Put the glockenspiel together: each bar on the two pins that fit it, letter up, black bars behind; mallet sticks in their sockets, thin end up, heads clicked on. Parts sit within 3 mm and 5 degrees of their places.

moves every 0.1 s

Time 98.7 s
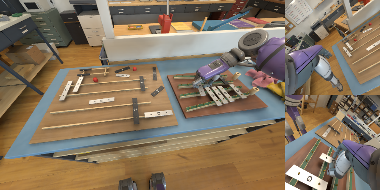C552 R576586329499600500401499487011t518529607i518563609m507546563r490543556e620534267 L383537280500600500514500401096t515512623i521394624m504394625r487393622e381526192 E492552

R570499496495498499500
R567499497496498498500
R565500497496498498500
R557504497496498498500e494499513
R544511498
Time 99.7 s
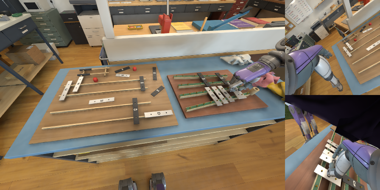C552 R616589327501600492401499484011t518529607i518563609m507546563r490543556e618535270 L383537280500600500514500401096t515512623i521394624m504394625r487393622e381526192 E492552

hold
R500501501500499501500t499506497i502491495
R500503502499498503500
hold
hold
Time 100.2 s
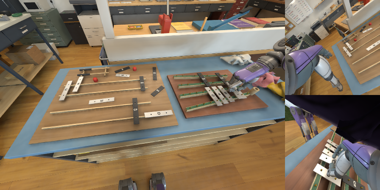C552 R616590327498600491402497482011t518529607i518563608m507546563r490543556e617536272 L383537280500600500514500401096t515512623i521394624m504394625r487393622e381526192 E492552

hold
hold
R500500500501503498500
R500499499501505497500
hold
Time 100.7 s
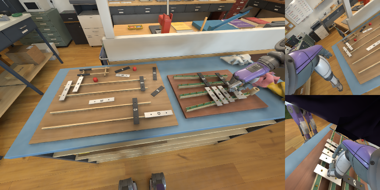C552 R616590327501600491401500486011t518529607i518563608m507546563r490543556e618535270 L383537280500600500514500401096t515512623i521394624m504394625r487393622e381526192 E492552

hold
hold
R500502501
R501503501500501499500
R501504500
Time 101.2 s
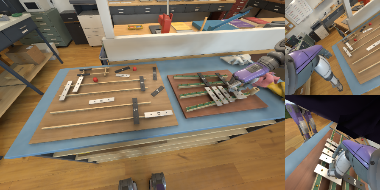C552 R616590327501600491401500487011t518529607i518563608m507546563r490543556e618535270 L383537280500600500514500401096t515512623i521394624m504394625r487393622e381526192 E492552

R500504500
R500506500
R500507500
R500506500
R500504500
